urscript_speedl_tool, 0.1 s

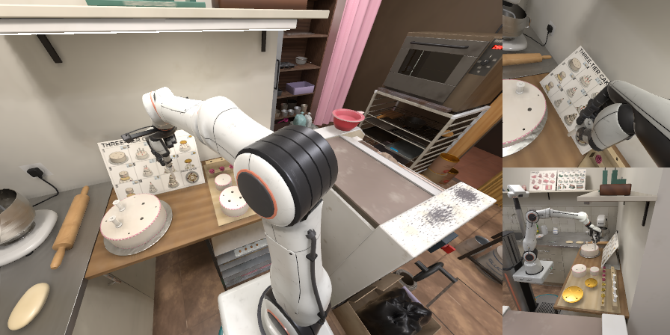R -348 438 532, 1 100 1, -72 0 69, 4, tips 21 50 176, 34 74 179, 8 78 177, -15 61 79, -31 59 72. Base. Camera 1599, 0 66 75, 100 0 0

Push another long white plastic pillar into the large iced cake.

speedl(in_tool([0.239, 0.047, 0.008, 0.01, 0.00, -0.30]), a=5)
rq_move(255)
set_thumb([0.000, 0.000, 0.000])
set_index([0.000, 0.000, 0.000])
set_middle([0.000, 0.000, 0.000])
set_ring([0.000, 0.000, 0.000])
set_little([0.000, 0.000, 0.000])
set_base([0.000, 0.000, 0.00])
